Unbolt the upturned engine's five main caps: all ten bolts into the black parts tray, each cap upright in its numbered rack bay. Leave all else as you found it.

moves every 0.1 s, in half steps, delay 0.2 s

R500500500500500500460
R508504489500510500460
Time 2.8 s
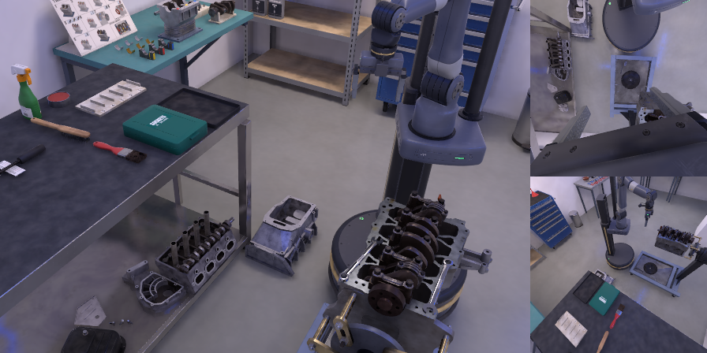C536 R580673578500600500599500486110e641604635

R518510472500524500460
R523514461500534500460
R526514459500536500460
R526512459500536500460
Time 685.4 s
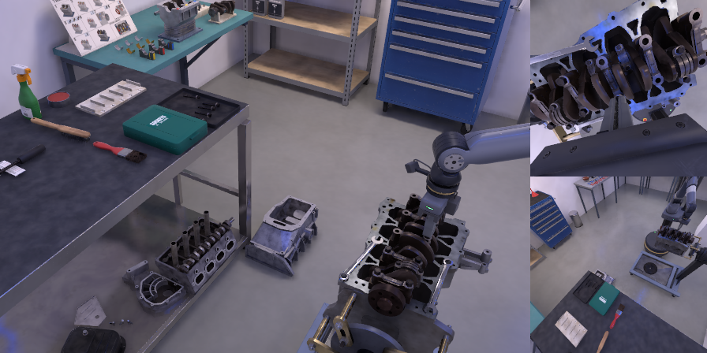C536 R600710478500600501542499591004e678620468

R504516499498494498500
hold
hold
R504502499
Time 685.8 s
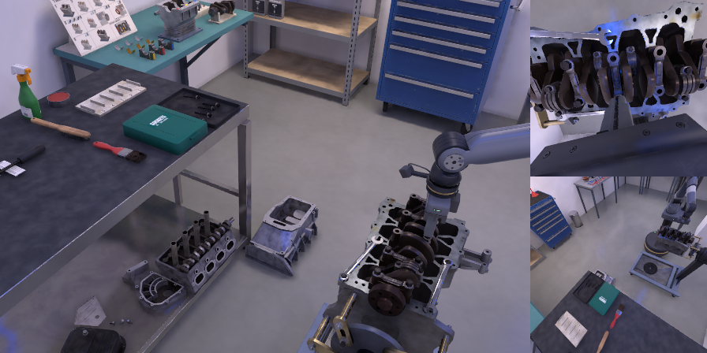C536 R600710478500600500532500595004e678620468

R504492499500502498500
R504490499500514500500
R502492500500534500500
R502498502500566500500
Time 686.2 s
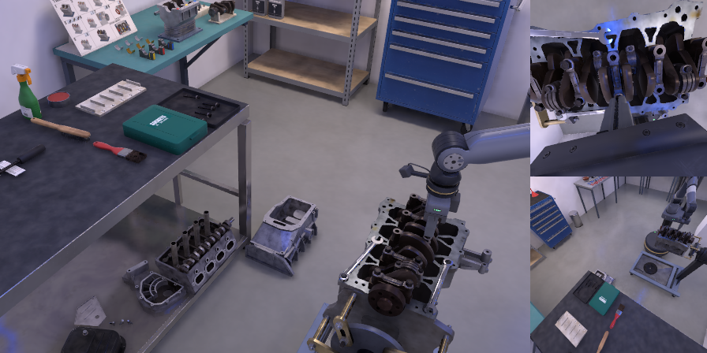C536 R600709477501600500536499593004e678620468

R502498502500594500500
R502498500502606502500
R502498500502610502500
R502498500500610500500
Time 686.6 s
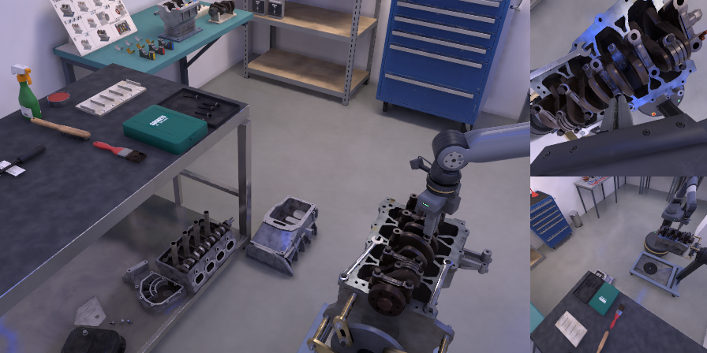C536 R600709477500600501584499555004e678620468

R502498502500610500500
R502500500500610500500
R502500500500610500500
R502500500500608500500
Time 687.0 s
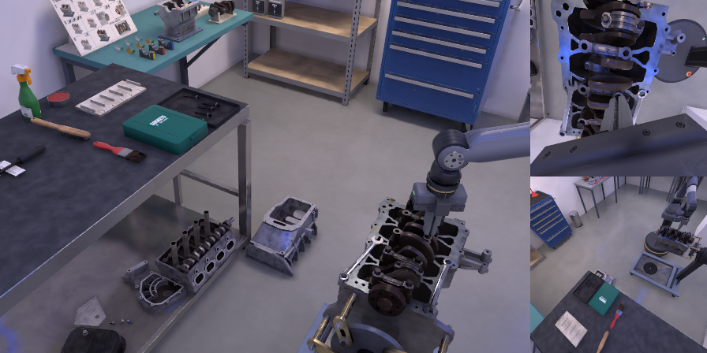C536 R600709477501600500594499466004e678620468

R502498502502608500500
R504498503502610500500
R504500501500610502500
R502500500500608502500
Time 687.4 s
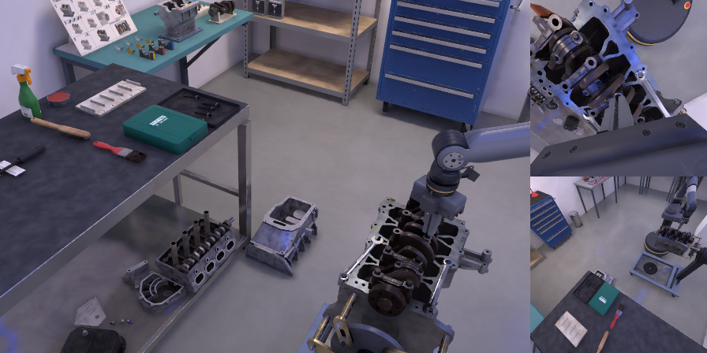C536 R600709477501600501548500412004e678620468

R502498500500610500500
R502498500500610500500
R502498500500608500500
R504498501502610500500
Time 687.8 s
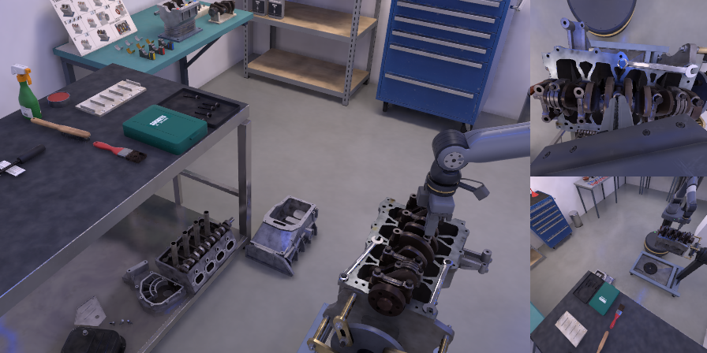C536 R600709477501600500469500405004e678620468

R504500503502610500500
R502500500500610502500
R502498500500610502500
R502498500500608500500
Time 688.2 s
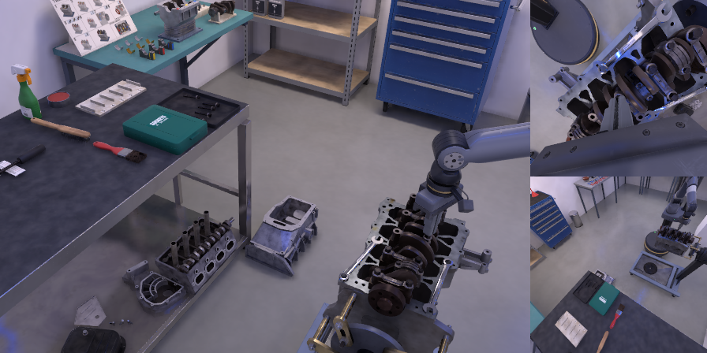C536 R600709477501600500409501458004e678620468

R502498500502608500500
R502500500502610500500
R502498500500610502500
R502498502500610502500
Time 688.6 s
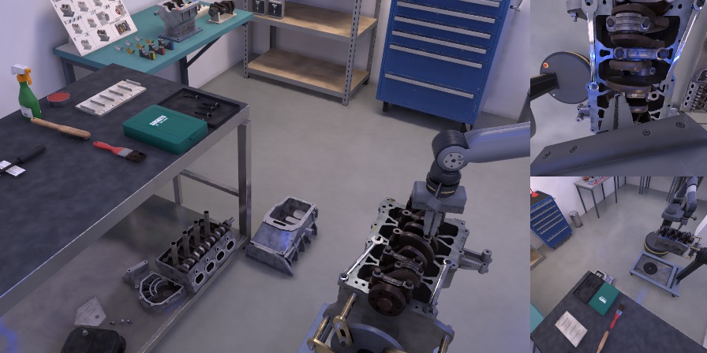C536 R600709477501600501407501537004e678620468

R502498502502610500500
R502500500502610500500
R502500500500602502500
R504504501500562502500
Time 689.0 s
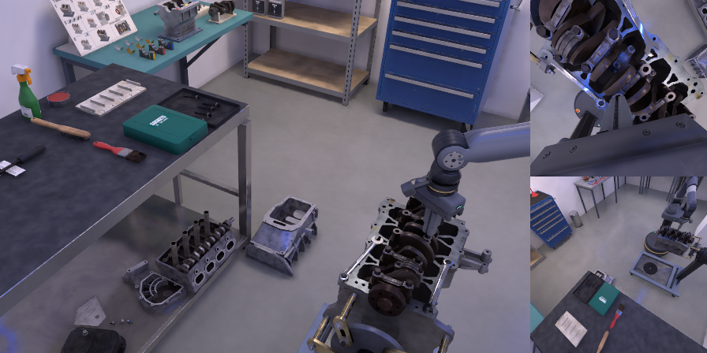C536 R600709477501600501465500594004e678620468

R504508501500522500500
R502514500500504500500
R502514502
R502516502
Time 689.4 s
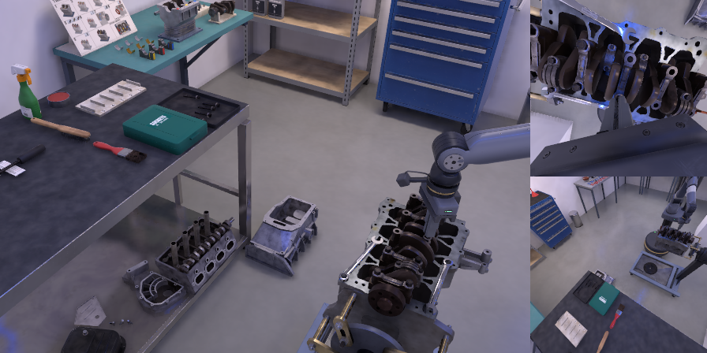C536 R600710477500600500492500600004e678620468

hold
hold
R502516502500484498500
R502516502500464498500
R502516502500432498500
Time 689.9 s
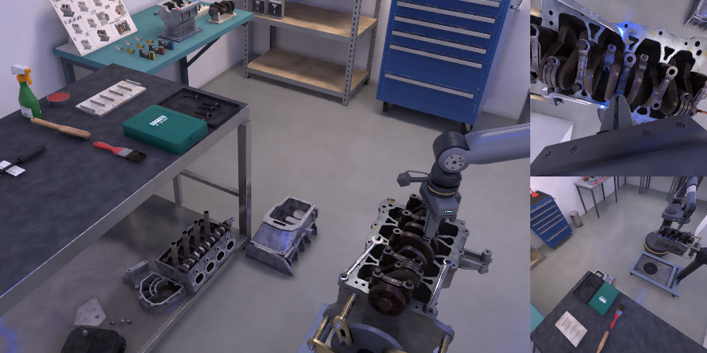C536 R600710477500600500488500599004e678620468

R502516502500404498500
R502514502500390498500
R502514502500388498500
R502514502500388500500
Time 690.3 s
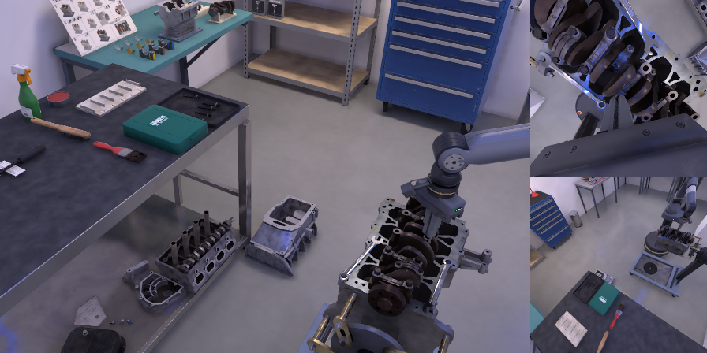C536 R600710477500600501425500566004e678620468

R502514500498388500500
R500514500500388498500
R500514500500388498500
R500514500500388498500
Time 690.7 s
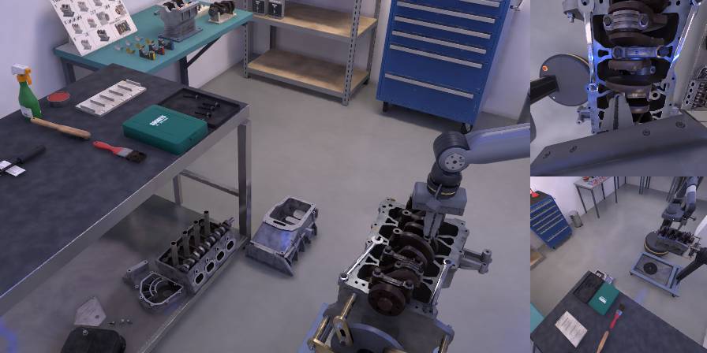C536 R600710478500600501400500500004e678620468

R500514500498390498500
R500514498498390498500
R500514498500388500500
R500514498500388500500
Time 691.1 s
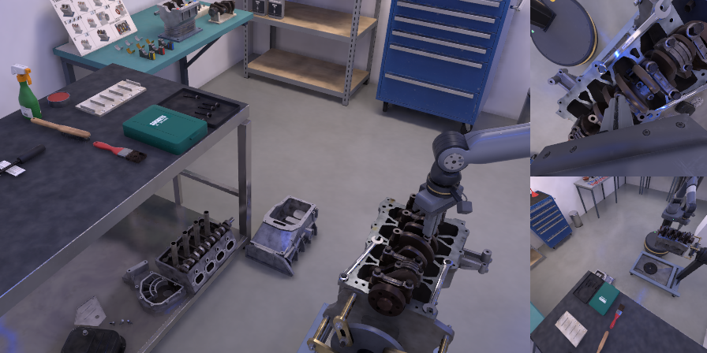C536 R600710478500600500431501427003e678620468

R500514498500388498500
R500514498498388498500
R502516498498388498500
R502516498500386498500
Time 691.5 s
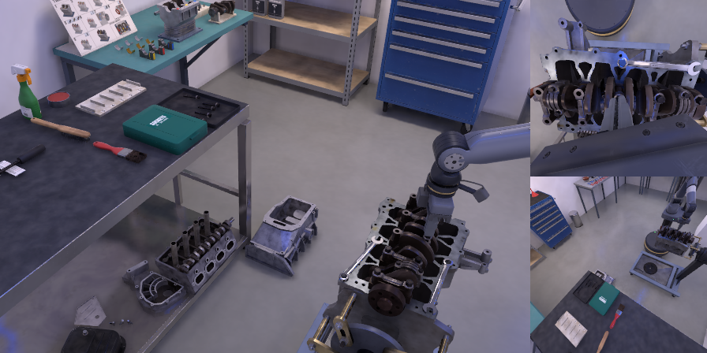C536 R600710478500600501506501400003e678620468

R502516498500388498500
R502516498498388498500
R502516498498388498500
R502516498500388498500
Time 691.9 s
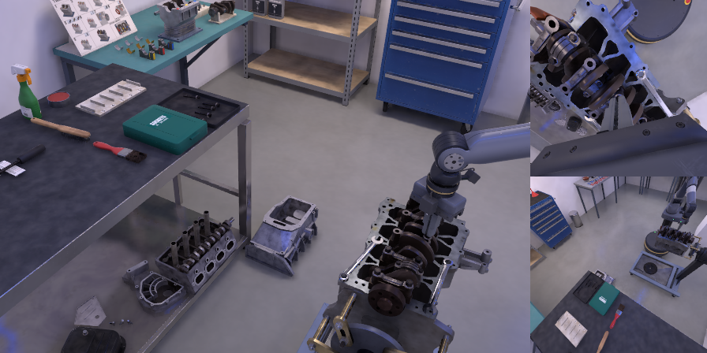C536 R600710478500600500577500437003e678620468

R502516498500388498500
R502516498498390498500
R502516498498388498500
R504516501500388500500
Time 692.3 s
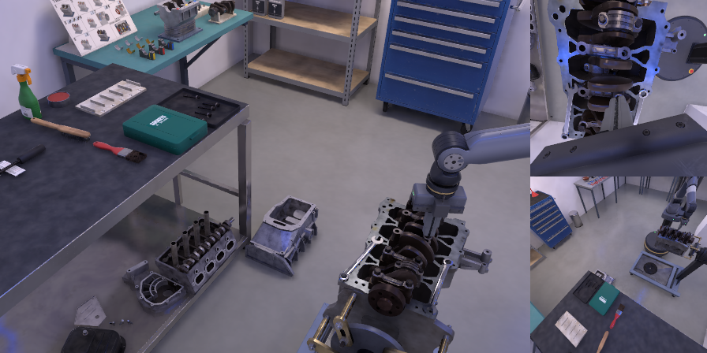C536 R600710478500600501599500513003e678620468

R504516501500388500500
R504514501500388498500
R504514501500396498500
R504514501500434498500
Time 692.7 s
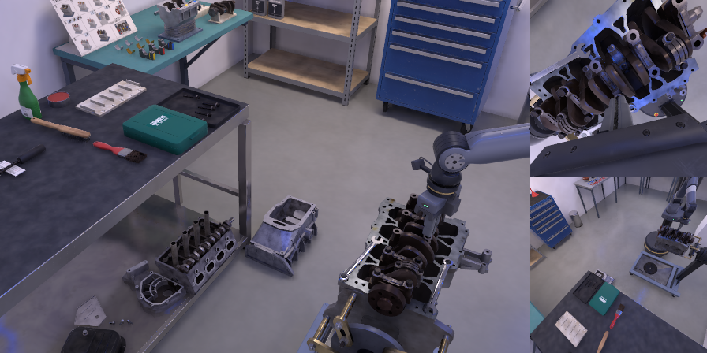C536 R600710477500600501558500582003e678620468

R502514500500476498500
R502514500500494498500
hold
hold
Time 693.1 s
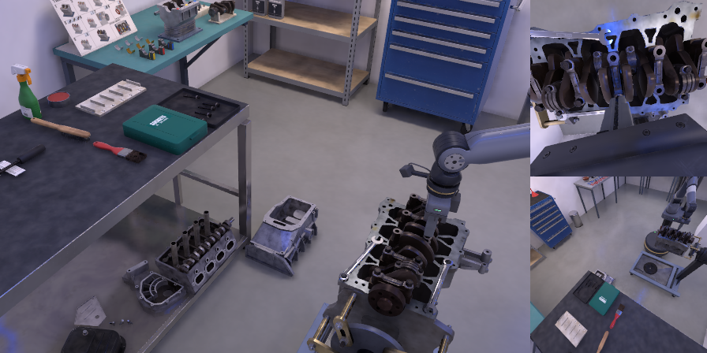C536 R600710477500600501532499595003e678620468

R502502500
R502492502500502498500
R502490502500514500500
R502492500500534502500
